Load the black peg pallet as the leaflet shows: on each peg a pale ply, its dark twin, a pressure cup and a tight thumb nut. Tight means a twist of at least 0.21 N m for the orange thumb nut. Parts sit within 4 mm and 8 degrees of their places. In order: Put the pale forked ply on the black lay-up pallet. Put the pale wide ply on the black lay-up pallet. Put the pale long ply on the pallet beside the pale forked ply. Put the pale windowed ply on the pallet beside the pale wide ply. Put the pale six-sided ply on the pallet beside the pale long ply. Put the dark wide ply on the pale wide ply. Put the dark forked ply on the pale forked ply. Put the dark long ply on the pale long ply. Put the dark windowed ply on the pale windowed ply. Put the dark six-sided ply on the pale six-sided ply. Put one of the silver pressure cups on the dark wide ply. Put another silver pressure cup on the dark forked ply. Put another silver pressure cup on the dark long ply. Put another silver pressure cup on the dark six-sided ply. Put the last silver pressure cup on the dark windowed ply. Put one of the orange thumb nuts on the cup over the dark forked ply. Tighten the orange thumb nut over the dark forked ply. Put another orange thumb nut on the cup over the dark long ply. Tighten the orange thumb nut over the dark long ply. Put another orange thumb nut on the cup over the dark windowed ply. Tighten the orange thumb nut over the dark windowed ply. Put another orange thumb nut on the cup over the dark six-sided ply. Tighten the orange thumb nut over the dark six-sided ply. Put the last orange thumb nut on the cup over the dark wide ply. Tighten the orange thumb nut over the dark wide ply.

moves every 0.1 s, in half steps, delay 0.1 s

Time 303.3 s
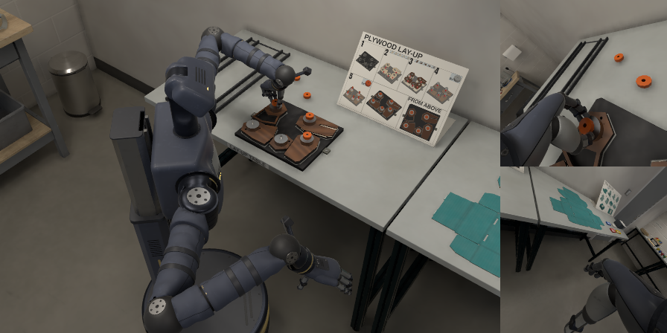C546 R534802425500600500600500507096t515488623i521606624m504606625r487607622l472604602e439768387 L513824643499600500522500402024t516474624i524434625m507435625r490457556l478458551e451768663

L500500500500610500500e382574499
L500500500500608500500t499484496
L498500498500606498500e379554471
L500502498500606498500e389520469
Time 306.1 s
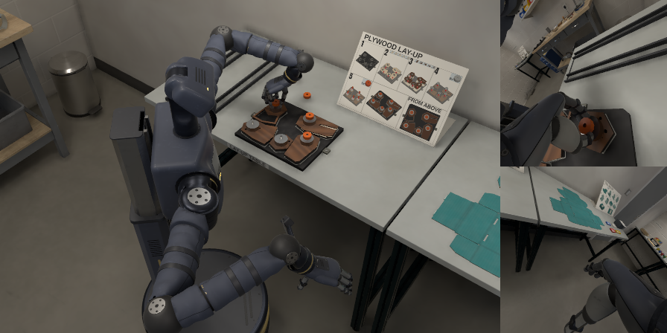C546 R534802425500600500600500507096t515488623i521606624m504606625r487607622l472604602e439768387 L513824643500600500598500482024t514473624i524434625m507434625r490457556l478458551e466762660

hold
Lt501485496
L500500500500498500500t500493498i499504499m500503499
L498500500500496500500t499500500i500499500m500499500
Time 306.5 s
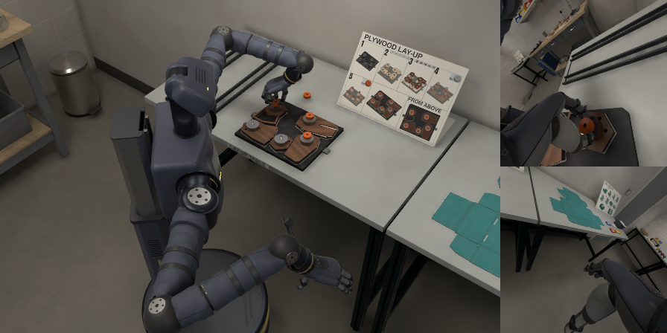C546 R534802425500600500600500507096t515488623i521606624m504606625r487607622l472604602e439768387 L513824643500600500598500481025t515474624i524435625m507434625r490457556l478458551e466762660

L498500500500486500500t500501500i500498500m500498500
L500500500500472500500t500502500i500497500m500497500
L500500500500444500500t500503500i500496500m500496500
L500500500500412500500t501504500i500495500m500495500r500501502l500501502e478508507
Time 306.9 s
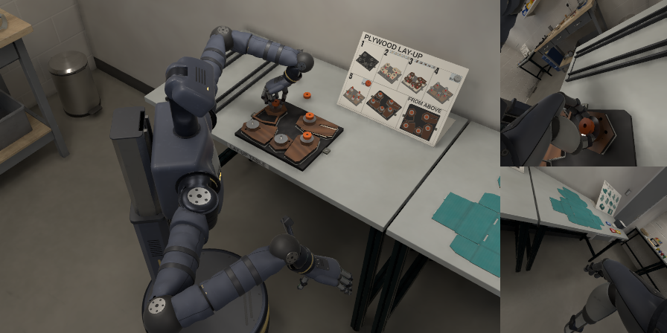C546 R534802425500600500600500507096t515488623i521606624m504606625r487607622l472604602e439768387 L513824643500600500600500498030t514477625i524432625m507432625r490457556l478458551e465763660

Re504506500 L500500500500394500500t501503500i500496500r500501504l500501503
L500500500500390498500t500501500r500503505l501502506
L500500500500390498500r500501506l501501504
L498498500500390500500l500500503
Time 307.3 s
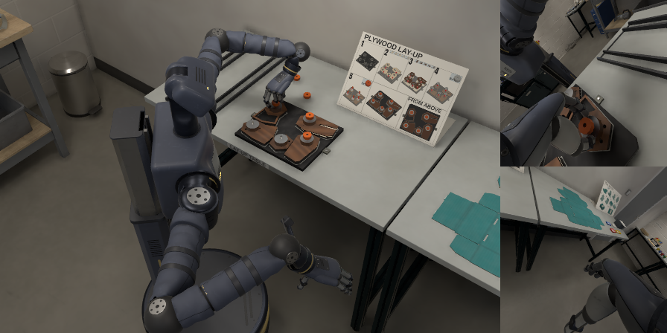C546 R534802425500600500600500507096t515488623i521606624m504606625r487607622l472604602e439768387 L513825643500600500578500563038t515480625i524427625m507427625r490459560l478460554e459766662

L498498500498390500500r500499503l500500502
L500500500500390498500r500500502
L500500500500390498500r500500502l500500501
L500500500500390498500l500500501e403558484
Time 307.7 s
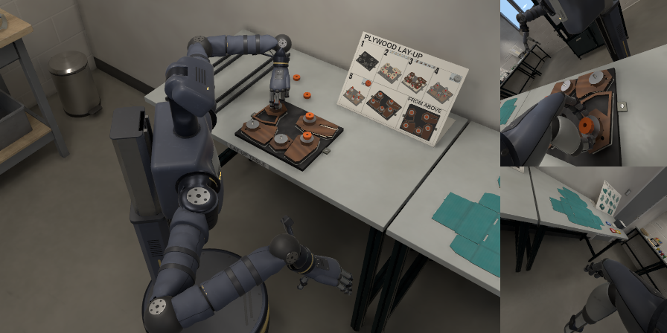C546 R534802425500600500600500507096t515488623i521606624m504606625r487607622l472604602e439768387 L513825643500600501494499600038t515480625i524427625m507427625r490460565l478460558e435777662

L500500498500390500500
L500500498500390500500l501501501
L500500500502392498500e425530471
L500498500502398498500
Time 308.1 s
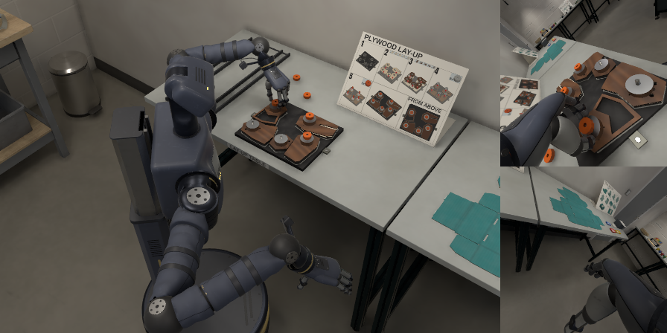C546 R534802425500600500600500507096t515488623i521606624m504606625r487607622l472604602e439768387 L513825643499600500428499569038t515480625i524427625m507427625r490460566l478460559e421785658

L500498498500404498500e457514480
L500500498500410500500
L502498500502412500500e496498500
L500500500502410500500
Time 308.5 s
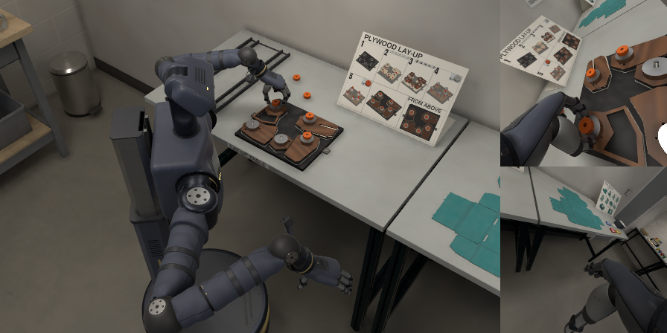C546 R534802425500600500600500507096t515488623i521606624m504606625r487607622l472604602e439768387 L513824643499600500400499502038t515480625i524427625m507427625r490460566l479461559e411787654

L500500500500408500500e539486518
L502500500500404500500
L502500500500398500500
L500502500500394502500
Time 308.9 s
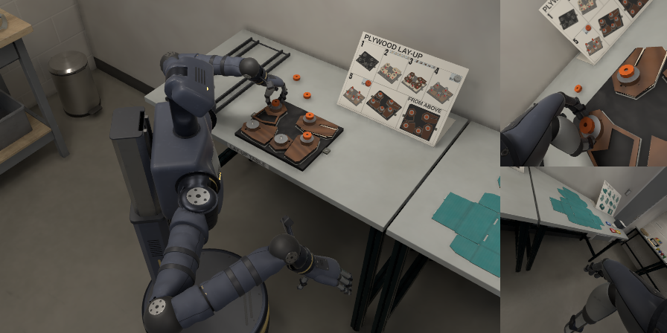C546 R534802425500600500600500507096t515488623i521606624m504606625r487607622l472604602e439768387 L513824643500600500429500430038t515480625i524427625m507427625r490460566l479461559e424782660

L500502500500392502500
L500500500500392502500
L500500500500398504500
Re500500502 L500500498500406504500e596450492
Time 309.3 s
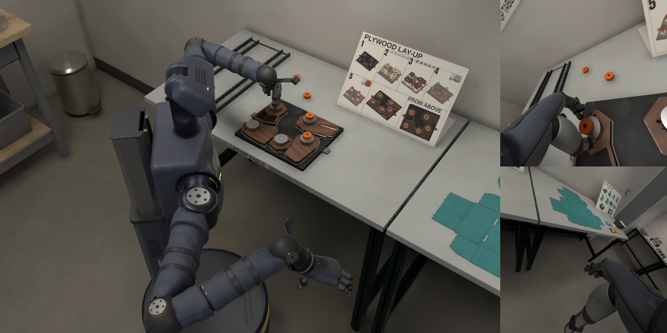C546 R534802425500600500600500507096t515488623i521606624m504606625r487607622l472604602e439768387 L513824643502600499493499400038t515480625i524427625m507427625r490460566l479461559e444773663

L498500498500412504500e574446489
Re500496500 L498496502500422504500e555450486
L498498502500450504500
L500498500
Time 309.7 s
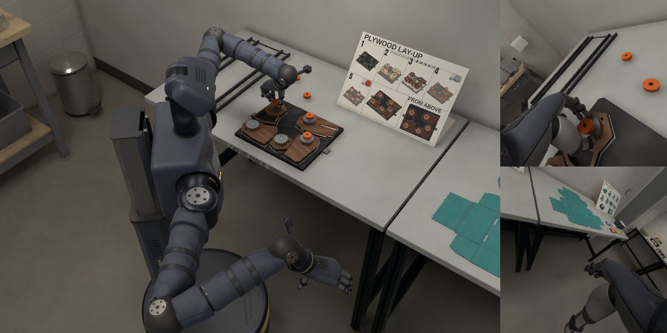C546 R534802425500600500600500507096t515488623i521606624m504606625r487607622l472604602e439768387 L513824643500600500556500417038t515480625i524427625m507427625r490460566l479461559e460763661

hold
hold
Lt500496500i500503500m500503500
L500500500500502498500t500494500i500505500m500505500
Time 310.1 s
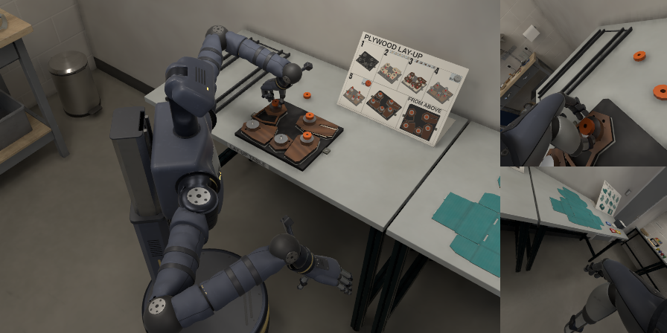C546 R534802425500600500600500507096t515488623i521606624m504606625r487607622l472604602e439768387 L513824643499600500562500422038t515480625i524427625m507427625r490460566l479461559e462762661

L500502500500504498500i500505500m500505500
L500500500500506500500t500495500i500505500m500505500
L498500500500508500500t500500499i500505500m500505500
L500500500500514500500t500501500i500505500m499500500
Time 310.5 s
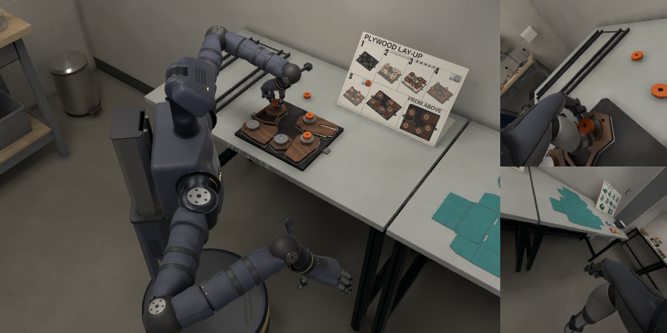C546 R534802425500600500600500507096t515488623i521606624m504606625r487607622l472604602e439768387 L513824643500600500559500420027t515475625i524433626m507433626r490460566l479461559e461762661

L500500500500530500500t500494499i500501499m500502499
L500500500500550500500t500486497i499504498m500504498r500500498l500500498
L500502498500576500500t501482496i499506498m500507498r500500497
L500500500500596500500t500485497m500506498l501500497
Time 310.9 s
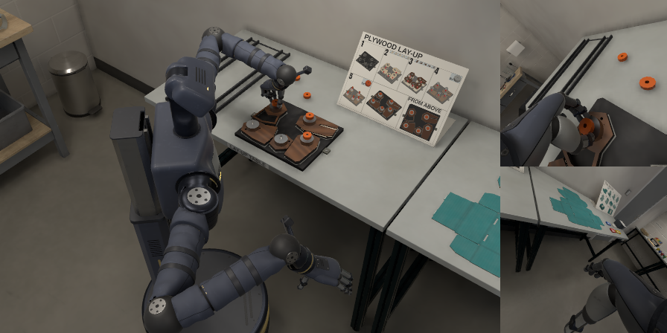C546 R534802425500600500600500507096t515488623i521606624m504606625r487607622l472604602e439768387 L513824643500600500540500408026t516475625i524434625m506434625r490460565l479461559e457765662

L500500500500606498500t500485496i499507498m500507497r500500497e392570507
L498500500500608498500t500483495i499509498m500508497r500500497l501499498e378568493
L498500500500608500500m499509497l500500498
L500500500502606500500r500500497l500500498
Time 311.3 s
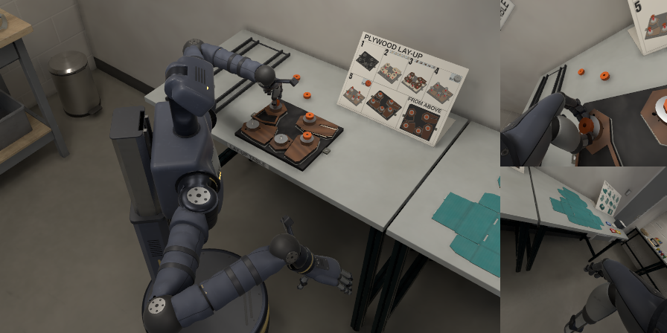C546 R534802425500600500600500507096t515488623i521606624m504606625r487607622l472604602e439768387 L513825643499600499455499411025t516473624i524434625m507433625r491460561l479460555e429781661

L500500500500602498500l500500498e397524468
L498500502498600498500t500483495r499499497l500499498e415482474
L500500502498594498500e443464482
L500500500500588498500
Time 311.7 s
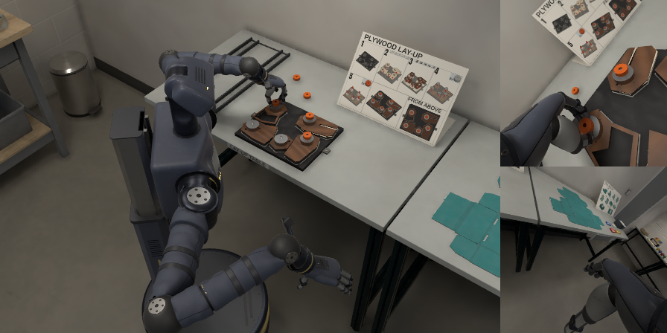C546 R534802425500600500600500507096t515488623i521606624m504606625r487607622l472604602e439768387 L513825643499600500405499468024t516473624i524434626m506434625r490459558l479460553e412780656

L500500502498584498500r500499498l500499499
L500500502498584498500e508504504
L500500500498586500500
L500500500498592500500t499483495r500498499l500499499
